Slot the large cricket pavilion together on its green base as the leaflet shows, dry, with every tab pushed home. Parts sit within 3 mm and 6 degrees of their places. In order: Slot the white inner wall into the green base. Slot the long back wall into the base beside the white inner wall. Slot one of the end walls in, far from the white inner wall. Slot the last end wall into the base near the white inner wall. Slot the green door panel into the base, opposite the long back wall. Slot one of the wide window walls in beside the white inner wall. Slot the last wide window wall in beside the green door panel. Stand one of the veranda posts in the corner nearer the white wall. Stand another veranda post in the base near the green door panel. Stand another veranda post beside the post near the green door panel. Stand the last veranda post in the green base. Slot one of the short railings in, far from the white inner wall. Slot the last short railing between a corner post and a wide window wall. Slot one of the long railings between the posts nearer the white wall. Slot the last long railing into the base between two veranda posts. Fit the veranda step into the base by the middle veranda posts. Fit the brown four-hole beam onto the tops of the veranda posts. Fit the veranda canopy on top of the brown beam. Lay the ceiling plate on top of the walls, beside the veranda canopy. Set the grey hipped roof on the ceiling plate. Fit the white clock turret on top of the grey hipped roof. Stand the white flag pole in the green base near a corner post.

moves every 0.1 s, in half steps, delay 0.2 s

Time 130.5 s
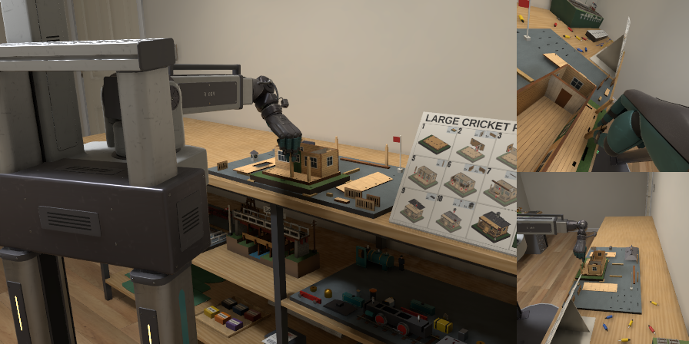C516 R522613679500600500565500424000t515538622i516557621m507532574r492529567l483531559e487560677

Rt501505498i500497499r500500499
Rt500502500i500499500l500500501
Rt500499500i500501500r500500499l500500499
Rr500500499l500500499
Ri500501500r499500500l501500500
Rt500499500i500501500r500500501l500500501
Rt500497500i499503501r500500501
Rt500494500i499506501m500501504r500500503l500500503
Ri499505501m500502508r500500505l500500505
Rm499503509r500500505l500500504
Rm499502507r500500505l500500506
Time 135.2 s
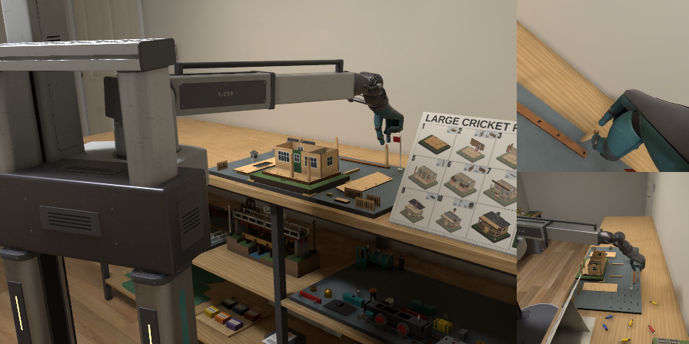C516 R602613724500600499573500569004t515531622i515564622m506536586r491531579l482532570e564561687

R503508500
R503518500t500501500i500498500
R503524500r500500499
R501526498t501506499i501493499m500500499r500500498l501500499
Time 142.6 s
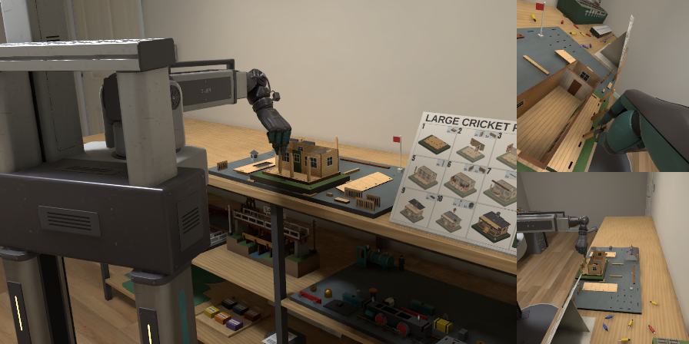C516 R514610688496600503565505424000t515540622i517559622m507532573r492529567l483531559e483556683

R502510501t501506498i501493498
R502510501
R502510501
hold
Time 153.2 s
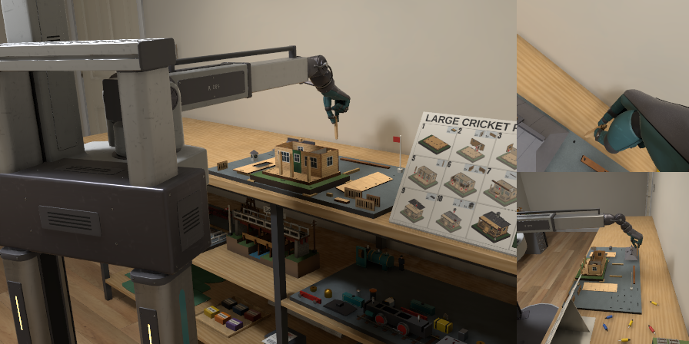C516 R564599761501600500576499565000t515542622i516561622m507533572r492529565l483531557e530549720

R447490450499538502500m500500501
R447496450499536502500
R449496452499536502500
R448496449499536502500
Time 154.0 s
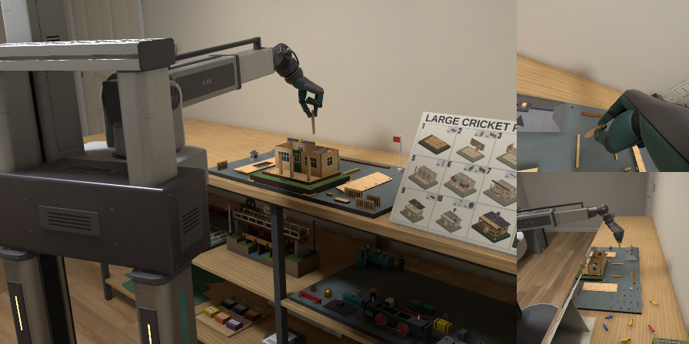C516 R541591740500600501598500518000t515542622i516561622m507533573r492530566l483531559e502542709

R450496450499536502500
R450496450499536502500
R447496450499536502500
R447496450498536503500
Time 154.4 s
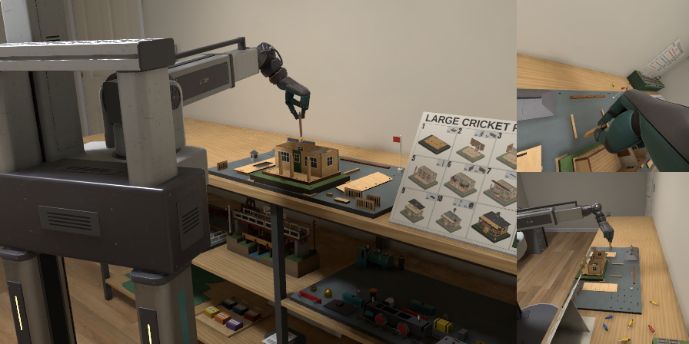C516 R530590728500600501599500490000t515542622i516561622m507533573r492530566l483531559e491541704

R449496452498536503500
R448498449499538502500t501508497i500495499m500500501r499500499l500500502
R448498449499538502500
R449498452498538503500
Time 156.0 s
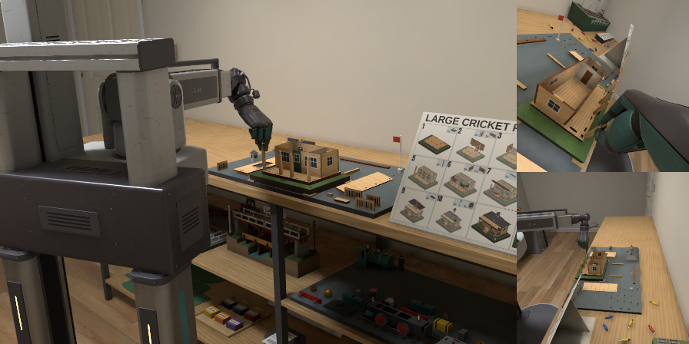C516 R500608700499600502569502427000t515542622i516561622m507533573r492529567l483531559e470556693

hold
R505502503502504501500
R508502506503506502500
R507502505502504501500
R503504502
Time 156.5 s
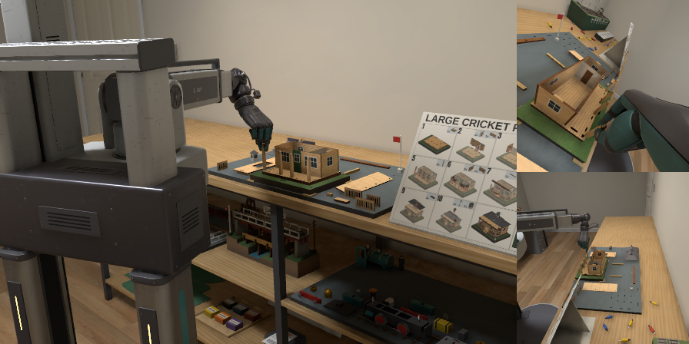C516 R501609701499600503568503426000t515542622i516561622m507533573r492529567l483531559e471556694

R502504501
R502504501
R503506500
R503508500
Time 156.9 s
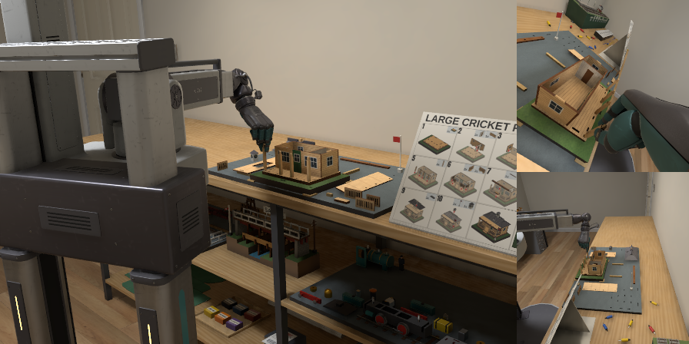C516 R501609701499600503567503426000t515542622i516561622m507533573r492529567l483531559e472556694

R502508501
R502510501
R502510501
R502508501
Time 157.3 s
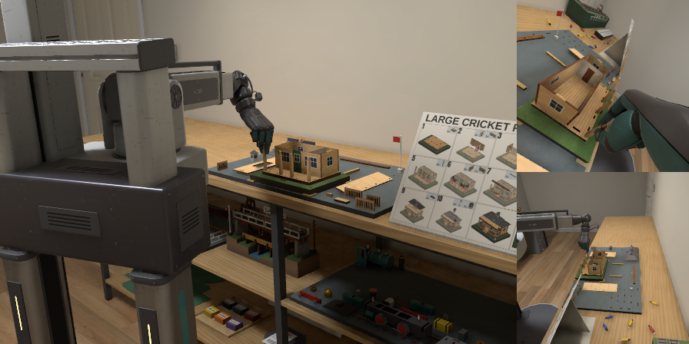C516 R501611701499600503567503426000t515542622i516561622m507533573r492529567l483531559e472557694

R502506501
hold
hold
Rt500504498i500497499r500500499l501500501
Rt500501500i500499500m500500501r500500499l500500501
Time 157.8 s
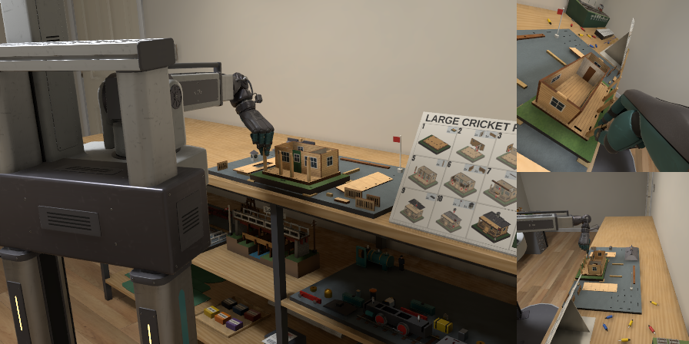C516 R501612701499600503567503426000t515542622i516561622m507533573r492529567l483531559e472559694

Rt500499500i500499500m500500499r500500499l499500500
Rt500499500i500501500m500500499r500500499l500500499
Rt500499500m500500501r499500500l501500500
Rt500499500i500501500m500500501r500500501l501500500
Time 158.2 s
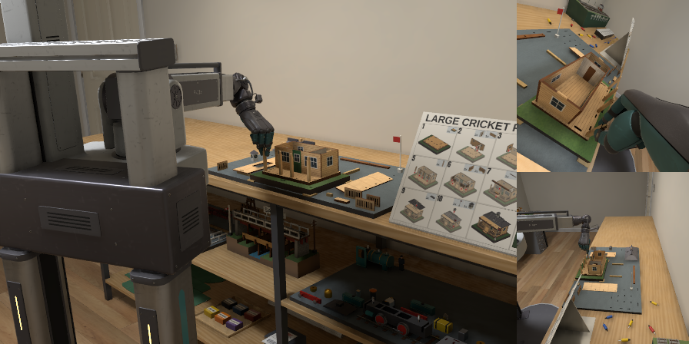C516 R501612701499600503567503426000t515541622i516562622m507533573r492529566l482531559e472559694

Rt500496500i499504501
Rt500491500i499505501m500501503r500500504l500500506
Ri499503500m500502509r499501507l500501505
Rm500502509r499501507l500501508
R503496500i500498500m500502505r500501506
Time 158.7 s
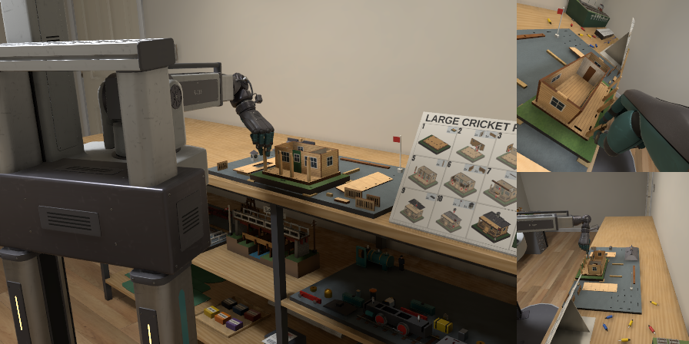C516 R501613701499600503567503426000t515536622i515566623m507533574r492529568l482531560e472559694

R503486500t500499500m500501503r500501503l500500504
R502474501m500501503r500501502l500501503
R502464501m500501504
R502462501l500501502
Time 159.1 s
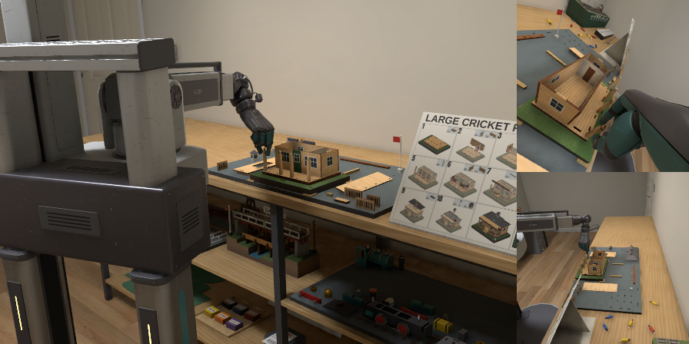C516 R501611701499600503567503426004t515531622i515565623m507536583r491531577l482532568e472558694

R502474501
R502484501
hold
hold
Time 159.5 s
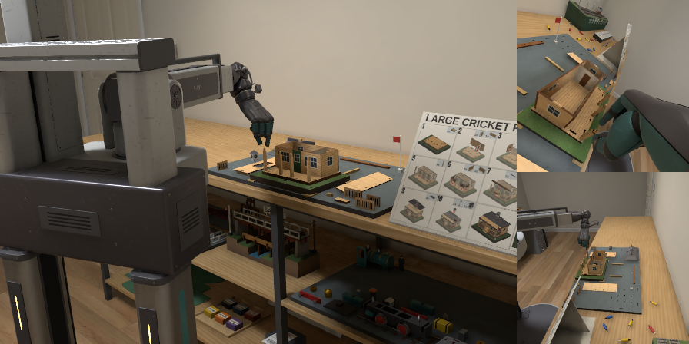C516 R501604701499600503567503426005t515531622i515565623m507536586r491532578l482532570e472552694

hold
Rt500499500i500502500
Rt500491502i501511501m499505510
Rt500478503i502523500m498522527
Rt500470502i506530498m499542533
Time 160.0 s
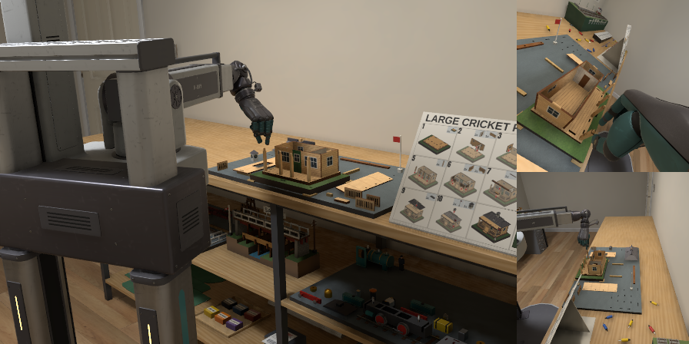C516 R501603701499600503567503426005t515531622i515565623m507537586r491532578l482532570e472551694

Rt500472499i505527496m501560524
Rt500481497i506516496m502540511
Rt500489498m501525501
Rt500494499m500510499
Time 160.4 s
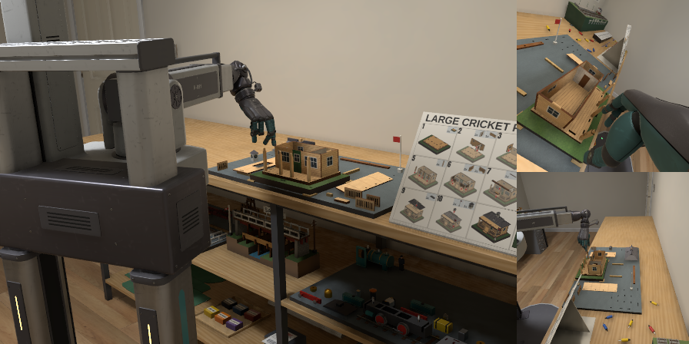C516 R501603701499600503567503426071t515501625i520596621m505579622r491532578l482532570e472551694

hold
B500503500
B500510500
B500521500
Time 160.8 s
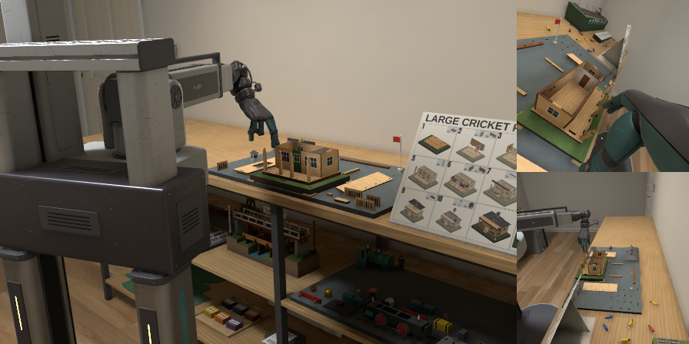C516 R501603701499600503567503426093t515490622i524603619m506604623r491532578l482532570e472551694

B501533500
B501543500
B500550500
B500556500
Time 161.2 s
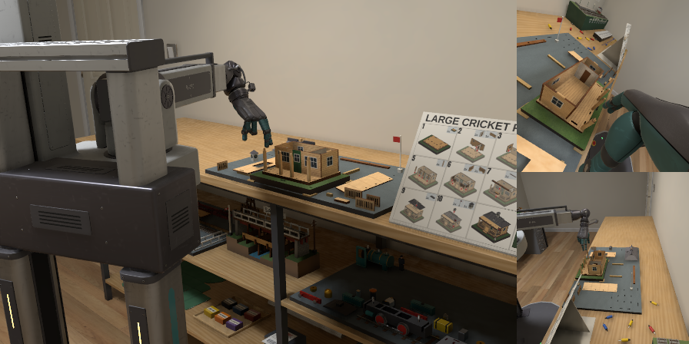C516 R494603705498600503567504426093t515490622i524603619m506605623r491532578l482532570e464551698

B501559500
B501557500
B501555500
B500550501
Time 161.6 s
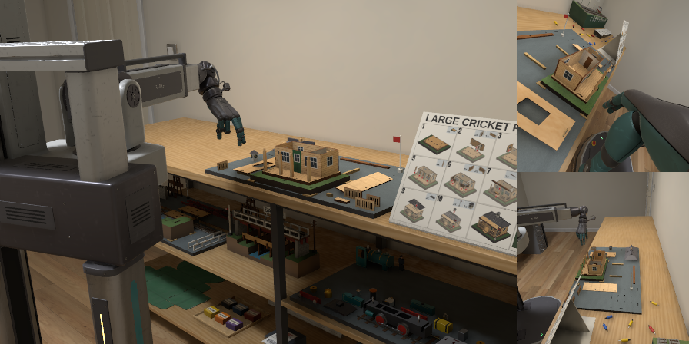C516 R471603715499600503567503426093t515490622i524603619m506605623r491532578l482532570e442551708

B500542501
B500531500
B500521500
hold
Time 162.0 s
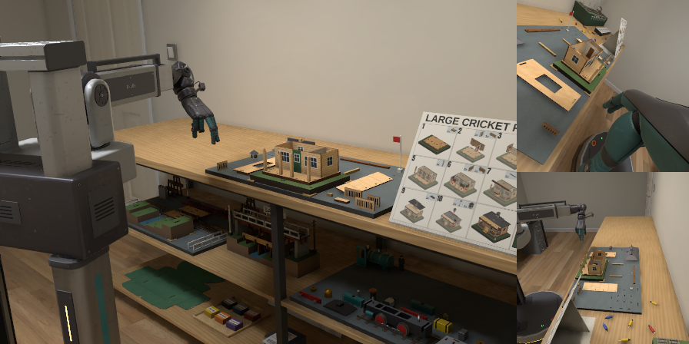C516 R451603724499600503567503426093t515490622i524603619m506605623r491532578l482532570e422551717

hold
hold
hold
hold
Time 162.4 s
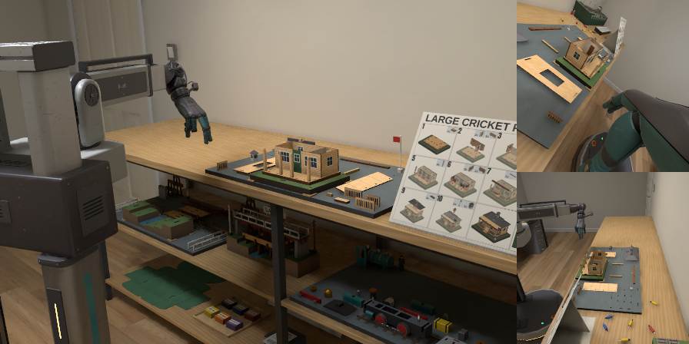C516 R447603726499600503567503426093t515490622i524603619m506605623r491532578l482532570e418551719

R502500501t500504500i500497501m500497500
Rt500507500i500494502m500493500
Rt500510500i500491503m500491500
Rt500510500i500490503m500490500
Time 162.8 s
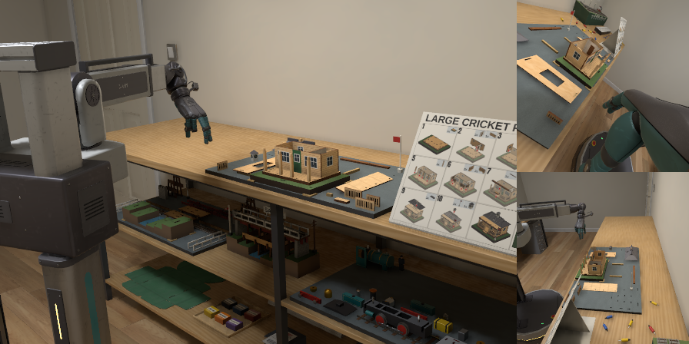C516 R447603726499600503567503426093t515491622i524603619m506604623r491532578l482532570e417551719

Rt500510500i500490502m500489500
Rt500510500i500490501m500489500
Rt500509500i500495501m500490500
Rt500508500i500496500m500496500
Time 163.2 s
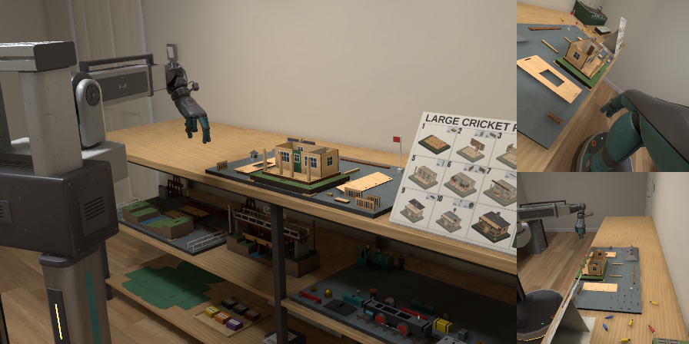C516 R447603726499600503567503426073t515503622i524591623m506592623r491532578l482532570e418551719

Ri500497500m500496500
Rt500499500i500498500
Rt500500499i500498500
Rt500499500i500501500
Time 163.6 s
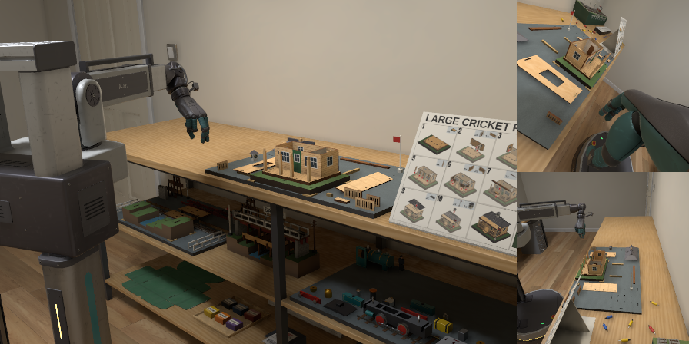C516 R447603726499600503567503426055t515513623i524583623m506583623r491532578l482532570e418551719

Rt500507499i500497500m500496499r500499498l501500499
Rt500501500i500500499m501500500r500499500l501500501
R506504502501500498500t500502500i500498500m500499500r500500501
R511512505503500495500t500499500i500501500m500499500r500501500
R521524515508500489500t500508499i500496500m500494499r500500498l500500499
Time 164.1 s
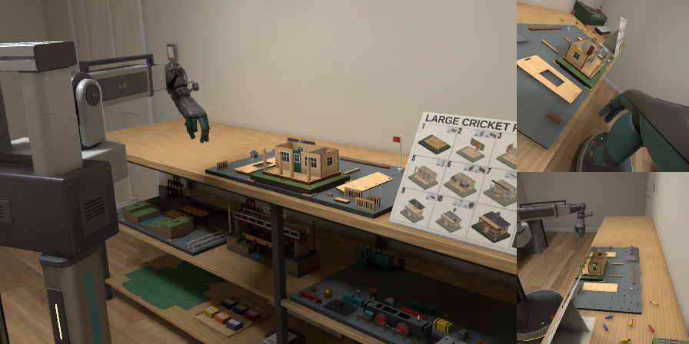C516 R447603726499600503567503426049t515516622i524581623m506579623r491531578l482532569e418551719

R533538523515500482500t500499500i500499500m500499500r500500499l500500501
R542550527519500477500t500501500i500496500m500497500l500500501
R547556531520500475500t500503500i500494500m500495500
R545552530520500475500t500508500i500491500m500491500
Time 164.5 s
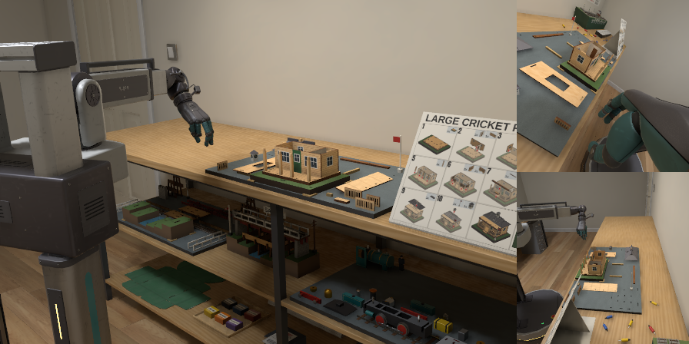C516 R452608730507599510567502426044t515519622i524579623m506576622r491531578l482532570e418556719

R537544524516500477500t500509500i500490500m500489500
R526534516512500484500t500510500i500489500m500491500
R513526509t500509500i500494500m500496500
R505516503t500503500i500495499m500497500
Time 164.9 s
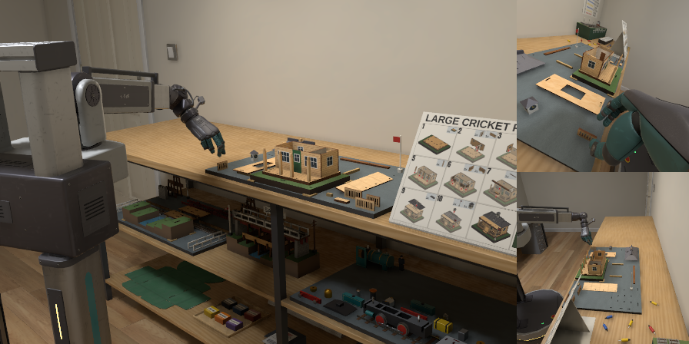C516 R461619736524594522567500426030t515524622i524570623m506567623r491532578l482532570e419569720

R503506502501500498500t500503500
Rt500505498i500496499m500497499r500499498l501500499
Rt501511496i499494499m500495498r500499496l501499497
Rt500501500i500501500m500501500r500500499l500501501
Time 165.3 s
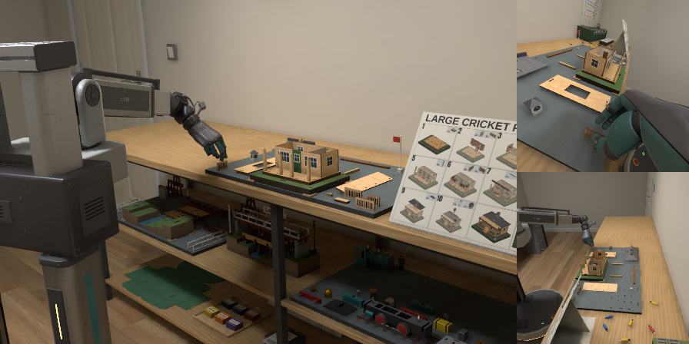C516 R463623737528593525567500426016t515531622i524562622m506562623r491532578l482532570e419572720

R500504500t500500501m500500501l500501501
R500512500t500504499i500501500m500498499r500499498l501500499
R502520501t500497501i500501500m500501500r500500501l500500501
R503524500i500498500m500502501
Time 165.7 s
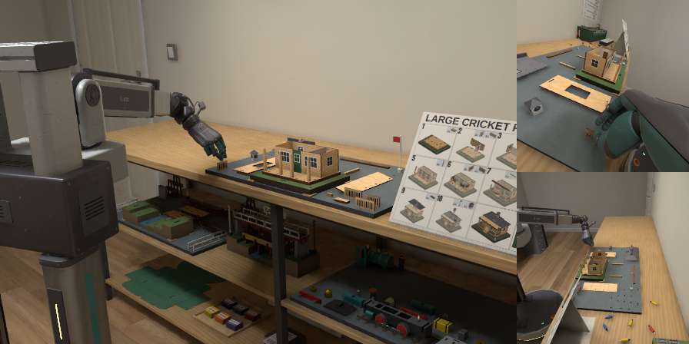C516 R463623737528593525567500426009t515536621i523561622m506560622r491531577l482532570e419573720

R503522500t499495502l500501502
R502518501i500499500
R502512501i500502500
hold
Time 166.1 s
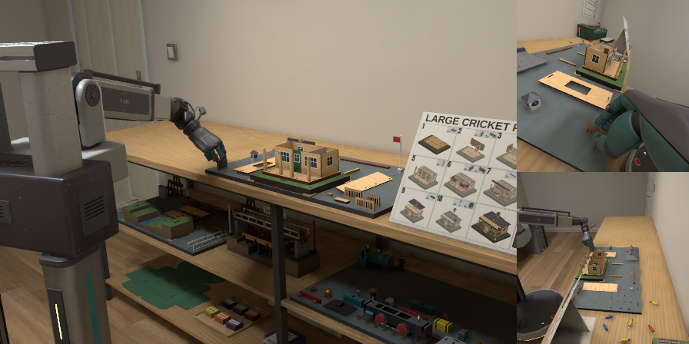C516 R463628737528593525567500426012t515534622i524560622m506561623r491531578l481532570e419577720

hold
Rt500503500i500502501m500498500
Rt500506500i500499501m500494500
Ri500498500
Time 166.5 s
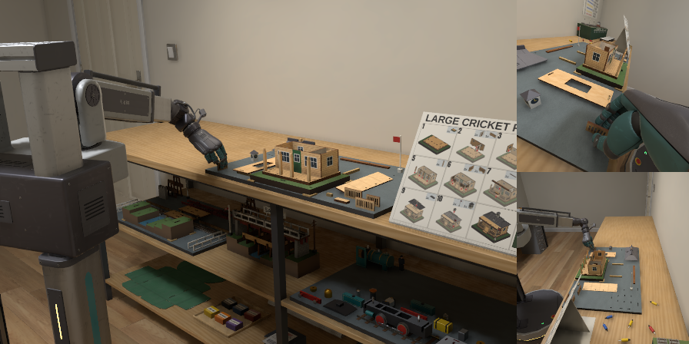C516 R463629737528593525567500426013t515533622i524562622m506561623r491531578l482532570e419578720

Rt500505500i500496499m500494500
Rt500505500i500495499m500494500
Rt500500499i500497499m500499499
Ri501500500
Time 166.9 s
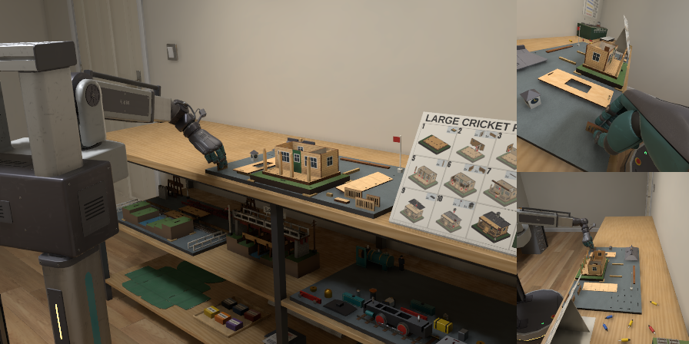C516 R463629737528593525567500426004t515539622i524560622m506556624r491531578l482532570e419578720

Ri501500500
Ri500502501
Ri499501500
Rt500499500i499499500
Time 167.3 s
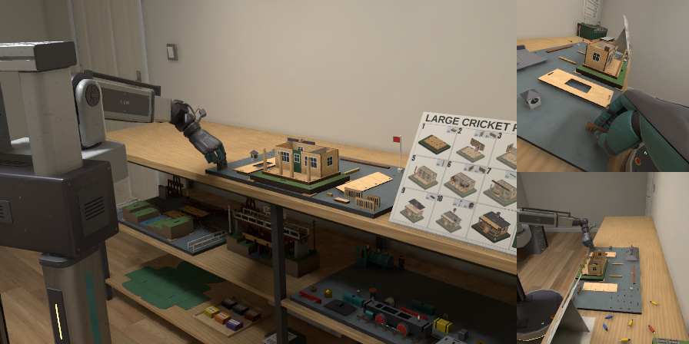C516 R463629737528593525567500426004t515538622i524558622m506556623r491531578l482532570e419578720

hold
Ri500501500
Ri500498500
Ri500496499
hold
